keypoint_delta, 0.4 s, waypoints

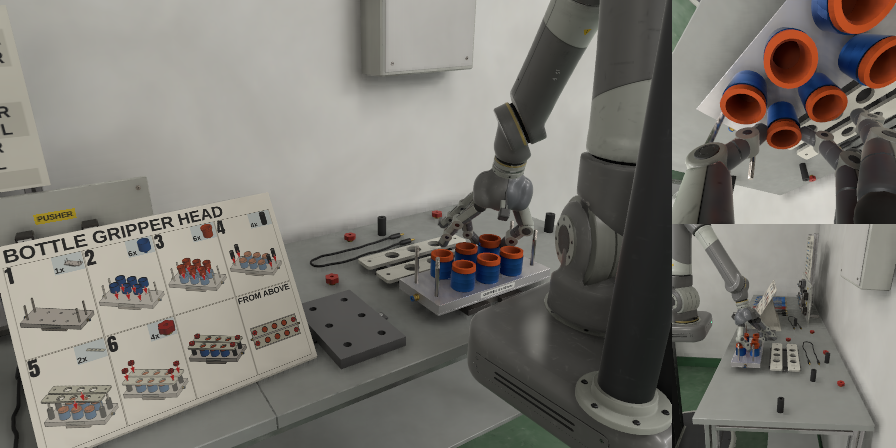R 316 424 993, -3 95 32, -95 -13 28, 38, tips 0 -32 175, 30 95 176, 0 30 177, -30 103 173. Base. Camera 524, -1 36 93, 100 4 0

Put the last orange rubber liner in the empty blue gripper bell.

R500504500508501496489498501t500494500i500500500m500505500r500499501 B500500500
